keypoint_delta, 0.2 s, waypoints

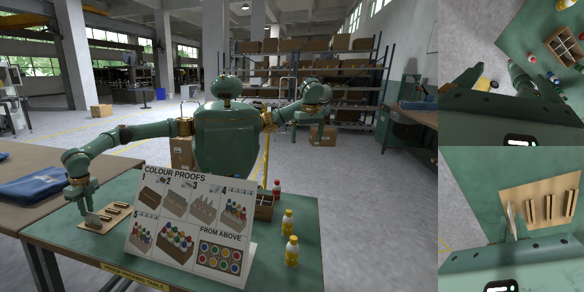R -516 506 762, 0 100 0, 35 0 94, 20. L 372 284 948, 0 100 0, -99 0 -17, 110. Base. Camera 1432, 0 31 95, 100 1 0

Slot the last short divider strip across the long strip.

R500506501500500504497500496 L501501501500499499500499500 B500500500
